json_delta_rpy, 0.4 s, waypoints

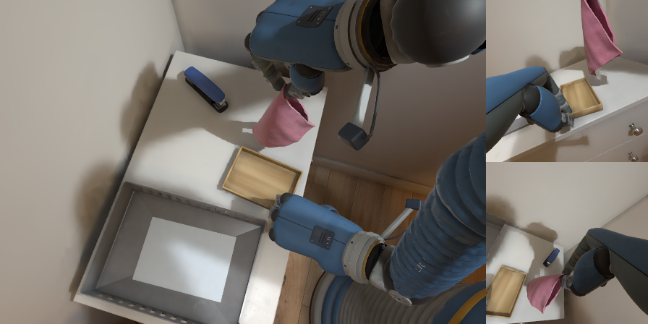R 707 196 298, 6 -16 -99, 92 39 -1, 0, tips 27 63 197, 31 88 198, 11 72 102, -18 69 91. L 538 252 31, 32 -4 -95, -72 -67 -22, 0, tips 27 -63 198, 31 -89 200, 11 -72 102, -19 -69 90. Camera 469 417 817, 27 -15 -95, -49 -87 0

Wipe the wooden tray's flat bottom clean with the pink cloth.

{"right": {"position": {"x": -15.0, "y": 33.7, "z": -5.3}, "rotation": {"roll": 3.3, "pitch": 1.0, "yaw": 3.3}, "thumb": {"thumb_x": 1.4, "thumb_y": 9.1, "thumb_z": -2.8}, "index": {"index_x": 1.0, "index_y": -7.3, "index_z": -2.5}, "middle": {"middle_x": 0.0, "middle_y": 0.1, "middle_z": 0.0}, "ring": {"ring_x": 0.0, "ring_y": 0.0, "ring_z": -0.1}}, "left": {"position": {"x": 0.2, "y": -0.3, "z": -0.7}, "rotation": {"roll": 0.0, "pitch": 0.0, "yaw": -0.1}, "thumb": {"thumb_x": 1.0, "thumb_y": -6.1, "thumb_z": -1.6}, "index": {"index_x": 1.4, "index_y": 10.0, "index_z": -3.2}, "middle": {"middle_x": 0.0, "middle_y": 0.0, "middle_z": -0.1}, "ring": {"ring_x": 0.0, "ring_y": -0.1, "ring_z": -0.1}}}
